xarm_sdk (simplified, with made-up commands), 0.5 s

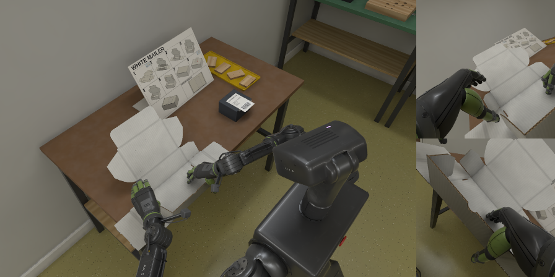R 442 -51 875, 3 1 -100, 95 30 3, 96, tips 16 -8 123, 21 106 124, 4 107 125, -13 107 122, -28 104 102. L 501 151 989, 49 -36 -79, -79 21 -58, 89, tips 16 5 125, 21 -99 126, 4 -100 126, -13 -101 122, -27 -96 106. Base. Camera -44 455 1984, 44 -49 -76, -75 -66 0
right.set_servo_cartesian([442.2, -51.0, 875.1, 178.2, 0.0, 107.2])
right.set_gripper_position(850)
right.move_thumb(15.7, -7.8, 123.4)
right.move_index(21.1, 105.8, 124.2)
right.move_middle(3.9, 106.6, 125.3)
right.move_ring(-12.6, 106.6, 121.9)
right.move_little(-28.3, 104.5, 102.2)
left.set_servo_cartesian([501.5, 151.5, 989.2, -144.0, -10.6, -112.7])
left.set_gripper_position(790)
left.move_thumb(15.8, 4.8, 124.9)
left.move_index(20.8, -98.8, 125.6)
left.move_middle(4.2, -100.3, 125.6)
left.move_ring(-12.5, -100.7, 122.0)
left.move_little(-27.5, -96.3, 106.4)
base.move(0.0, 0.0, 0.0)

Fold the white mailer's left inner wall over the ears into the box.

right.set_servo_cartesian([439.1, -52.5, 863.0, 181.5, -0.1, 107.5])
right.move_thumb(15.4, -7.7, 123.4)
right.move_index(21.0, 105.5, 123.7)
right.move_middle(6.0, 106.4, 126.8)
right.move_little(-27.6, 104.4, 102.3)
left.set_servo_cartesian([448.1, 232.6, 953.4, -134.9, -3.6, -101.1])
left.set_gripper_position(564)
left.move_thumb(15.0, -2.9, 124.1)
left.move_index(20.7, -89.2, 124.8)
left.move_middle(4.2, -86.7, 124.7)
left.move_ring(-12.5, -87.4, 122.0)
left.move_little(-27.9, -89.0, 108.9)
